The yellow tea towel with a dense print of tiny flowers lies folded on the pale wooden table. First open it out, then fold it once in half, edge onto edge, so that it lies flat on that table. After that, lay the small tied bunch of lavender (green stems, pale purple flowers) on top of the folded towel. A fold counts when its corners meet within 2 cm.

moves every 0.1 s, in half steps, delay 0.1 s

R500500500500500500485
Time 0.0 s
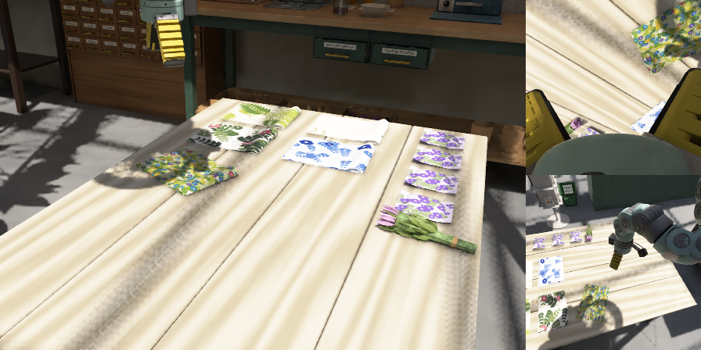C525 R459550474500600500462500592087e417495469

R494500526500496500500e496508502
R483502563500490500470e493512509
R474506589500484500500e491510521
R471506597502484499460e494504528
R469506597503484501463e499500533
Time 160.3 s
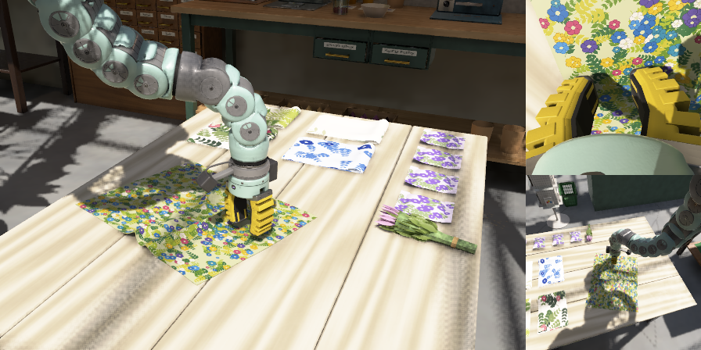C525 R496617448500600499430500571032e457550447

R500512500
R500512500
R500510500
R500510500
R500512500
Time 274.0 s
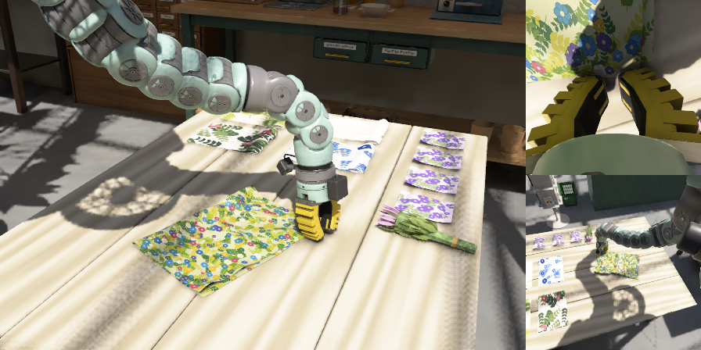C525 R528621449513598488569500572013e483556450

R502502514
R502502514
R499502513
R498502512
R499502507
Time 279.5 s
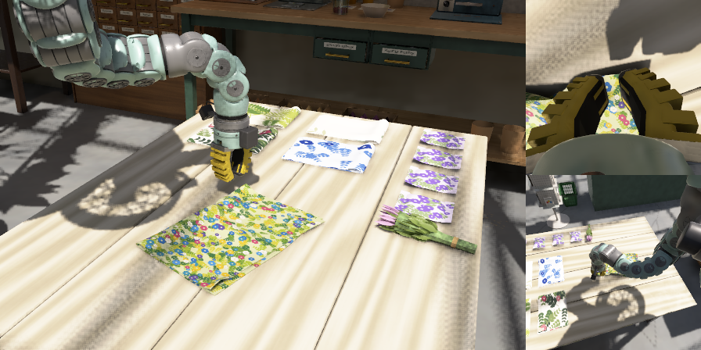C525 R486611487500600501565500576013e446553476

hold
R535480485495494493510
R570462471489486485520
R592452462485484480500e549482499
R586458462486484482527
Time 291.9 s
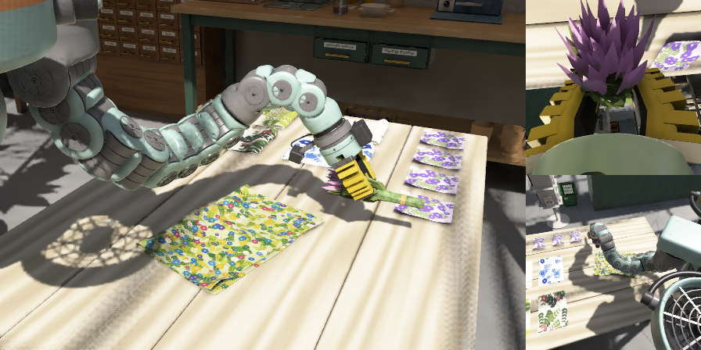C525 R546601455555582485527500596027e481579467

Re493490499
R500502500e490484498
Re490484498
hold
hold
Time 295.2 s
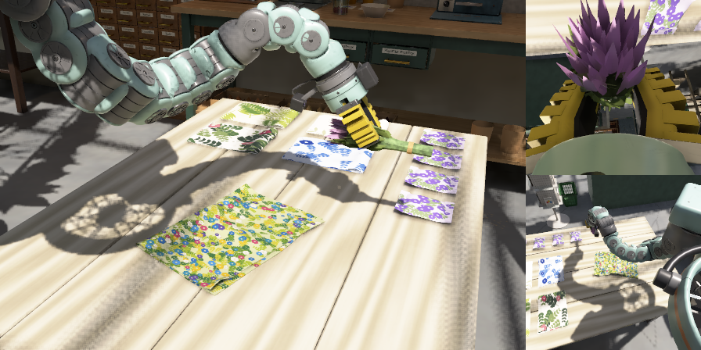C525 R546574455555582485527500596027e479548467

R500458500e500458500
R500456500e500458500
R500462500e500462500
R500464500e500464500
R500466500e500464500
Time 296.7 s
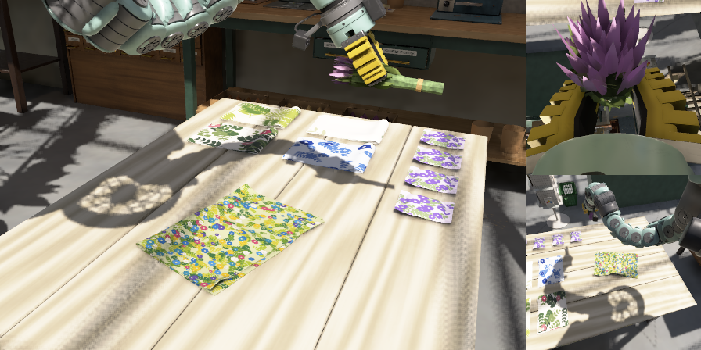C525 R546549455555582485527500596027e479523467

hold
R480522498500488500500e479520511
R457546496500476500500
R439566495498468501500
R435572494498464501500e445570497
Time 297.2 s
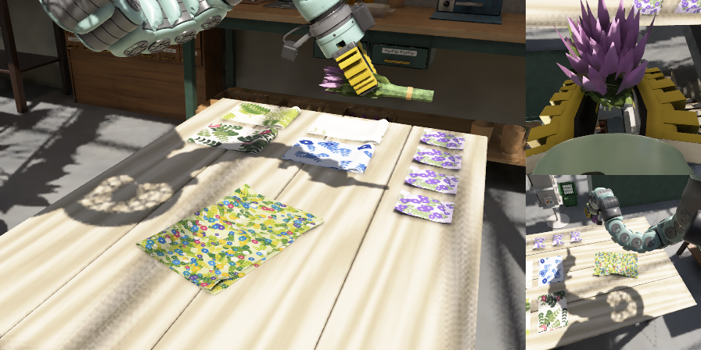C525 R539557454557582494512499599027e471529469

R433570495498462501500
R435566494497462499500
R436572496498462501500
R434572497498462501500
R434572497500462500500
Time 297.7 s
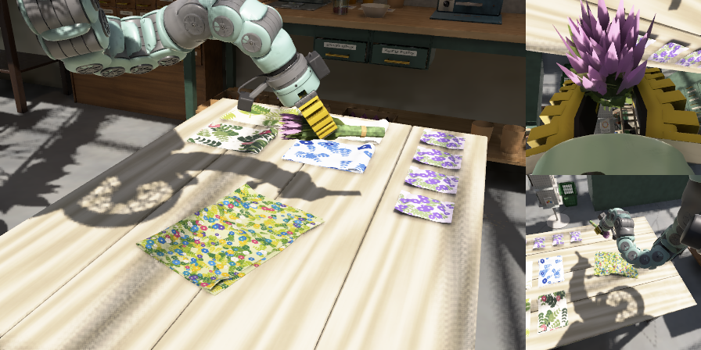C525 R522576454556582513478500598027e456543465

R434570497500462500500
R434570497500462500500
R434568497500462500500
R441562498501462502500
R448556500500460500500e478528479
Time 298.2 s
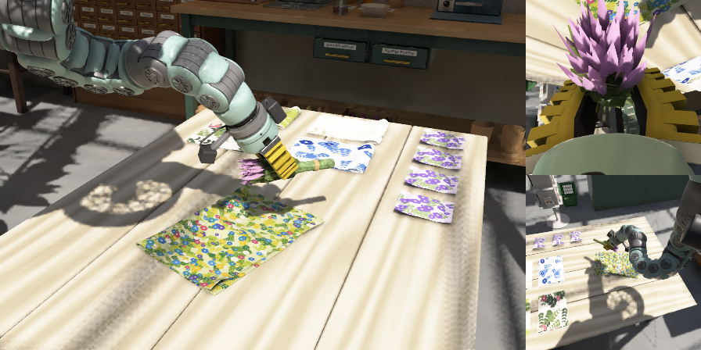C525 R505594453549582531446500584027e444554458

R452554500500460500500
R455552501500462500500
R459552500500464500500
R465550499500468500500
R478548500500480500500
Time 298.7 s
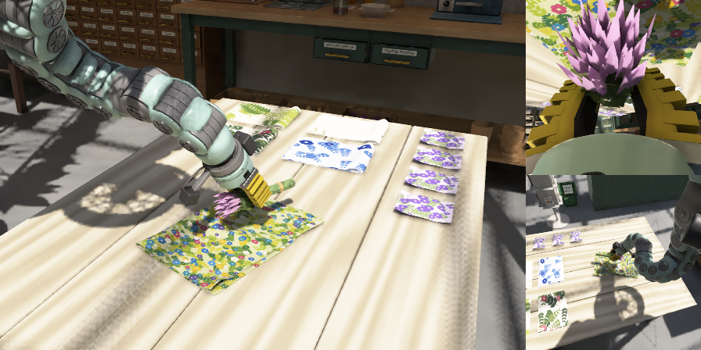C525 R494608453536582545422500562027e440562452

R487546501500492500500
R496540500
R497532499
R502516499
R500504500
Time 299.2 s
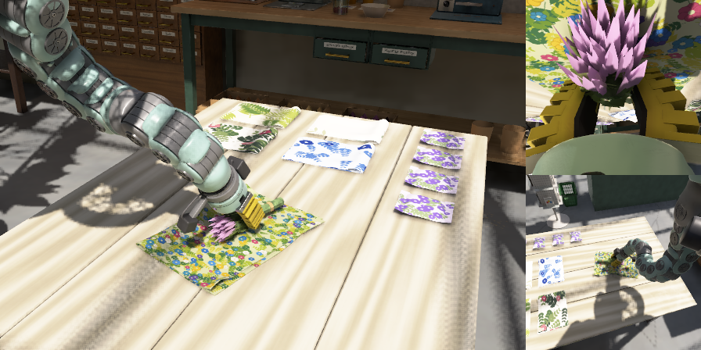C525 R493617453534582546420500559027e440566450

hold
hold
R500502500
R500504500
R500504500
R500504500500500500536
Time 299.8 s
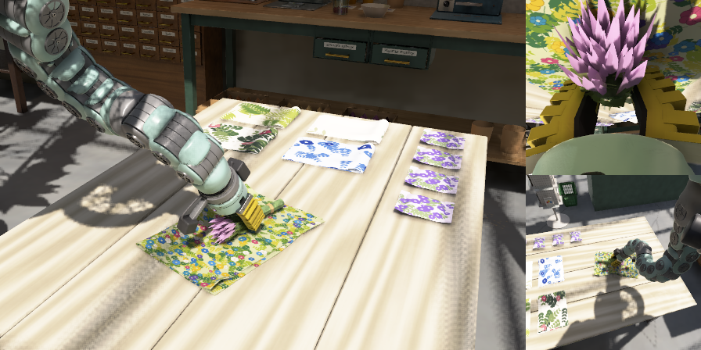C525 R493618453534582546420500559027e440566450

hold
hold
hold
hold
hold
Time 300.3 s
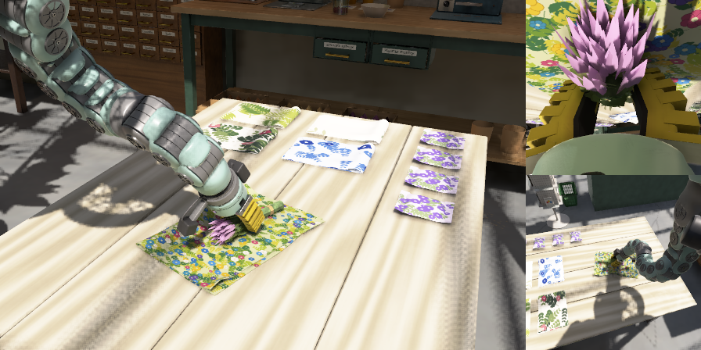C525 R493618453534582546420500559035e440566450

hold
hold
hold
hold
hold
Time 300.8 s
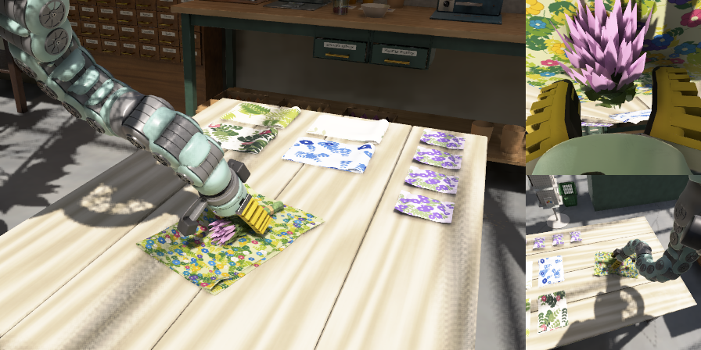C525 R493618453534582546420500559061e440566450

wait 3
R500498500
hold
R500498500
R500494500
R500484500498500501500
R500470500495500504500
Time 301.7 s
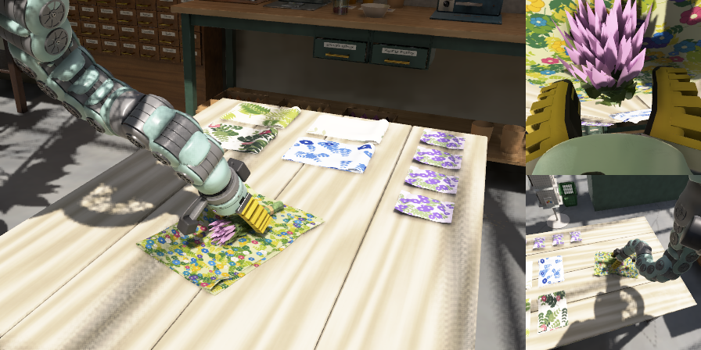C525 R493617453534582546420500559061e439565450

R500456500492500508505
R506440500487500510500
R512430504482498514507e522464512
R524424510478498515500
R533424517477500518500e555460523
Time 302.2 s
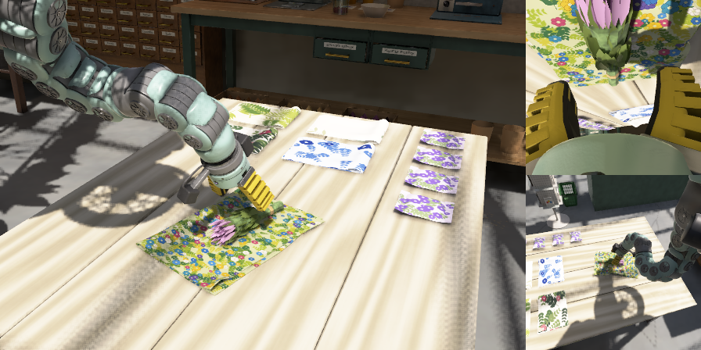C525 R495600454526590535419500559069e443558453

R533434517478500515500e562450541
R528442515484500513500e559434558
R521450513486498512500e552430557
R513466510489498511500e533450538
hold
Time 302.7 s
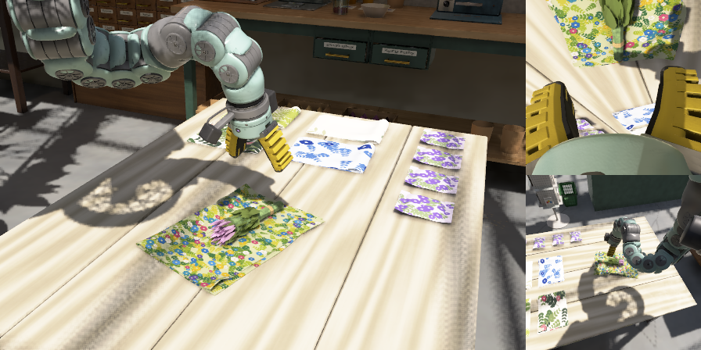C525 R501586458516596522419500559069e457543464

hold
hold
hold
hold
hold
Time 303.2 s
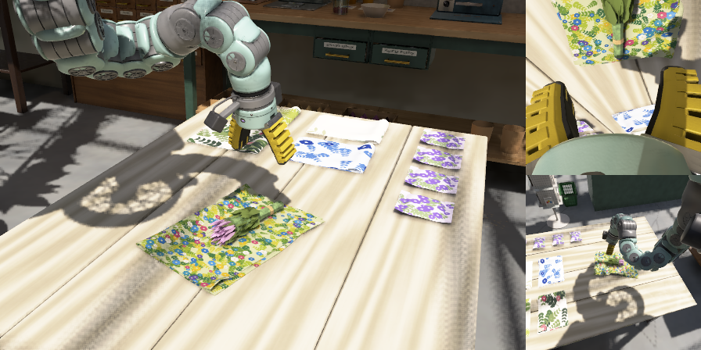C525 R501586458515597521419500559069e457543465

hold
hold
hold
hold
hold
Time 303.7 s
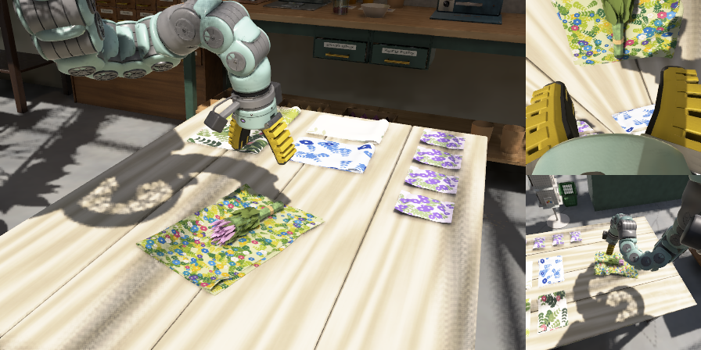C525 R501586458515597521419500559069e457543465

done
